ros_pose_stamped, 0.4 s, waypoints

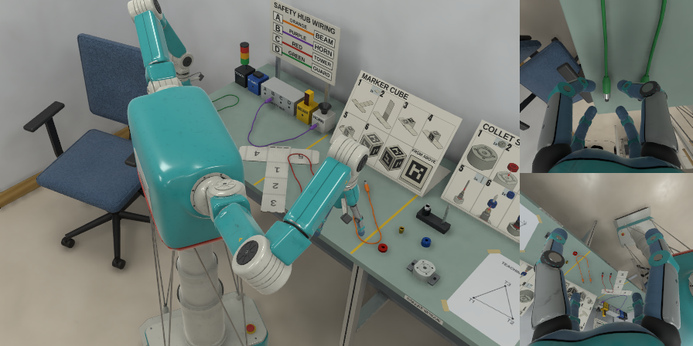R 264 -439 414, 5 13 -99, -42 90 10, 126, tips 0 -73 123, 72 0 123, 0 72 123, -72 0 123. L 142 624 49, -10 -3 -99, 86 -51 -7, 46, tips 0 30 123, 29 0 123, 0 -30 123, -30 0 123. Base. Camera -242 -1235 1403, 27 68 -68, 93 -36 0
right_pose: {position: {x: 0.2641, y: -0.4392, z: 0.4143}, orientation: {x: -0.213, y: 0.975, z: 0.060, w: 0.038}}
right_gripper: {position: 0.1261}
right_thumb: {thumb_x: 0.0000, thumb_y: -0.0726, thumb_z: 0.1232}
right_index: {index_x: 0.0724, index_y: 0.0000, index_z: 0.1233}
right_middle: {middle_x: 0.0000, middle_y: 0.0724, middle_z: 0.1233}
right_ring: {ring_x: -0.0724, ring_y: 0.0000, ring_z: 0.1233}
left_pose: {position: {x: 0.1415, y: 0.6243, z: 0.0487}, orientation: {x: -0.867, y: -0.496, z: 0.049, w: 0.013}}
left_gripper: {position: 0.0460}
left_thumb: {thumb_x: 0.0000, thumb_y: 0.0295, thumb_z: 0.1231}
left_index: {index_x: 0.0290, index_y: 0.0000, index_z: 0.1229}
left_middle: {middle_x: 0.0000, middle_y: -0.0299, middle_z: 0.1230}
left_ring: {ring_x: -0.0297, ring_y: 0.0000, ring_z: 0.1229}
base: {forward: 0.0000, left: 0.0000, turn_left: 0.000}

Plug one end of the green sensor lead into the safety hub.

right_pose: {position: {x: 0.2643, y: -0.4384, z: 0.4144}, orientation: {x: -0.213, y: 0.975, z: 0.059, w: 0.038}}
right_ring: {ring_x: -0.0723, ring_y: 0.0000, ring_z: 0.1233}
left_pose: {position: {x: 0.1429, y: 0.6238, z: 0.0120}, orientation: {x: -0.861, y: -0.505, z: 0.050, w: 0.012}}
left_gripper: {position: 0.0304}
left_thumb: {thumb_x: 0.0000, thumb_y: 0.0208, thumb_z: 0.1231}
left_index: {index_x: 0.0222, index_y: 0.0000, index_z: 0.1229}
left_middle: {middle_x: 0.0000, middle_y: -0.0216, middle_z: 0.1230}
left_ring: {ring_x: -0.0229, ring_y: 0.0000, ring_z: 0.1229}
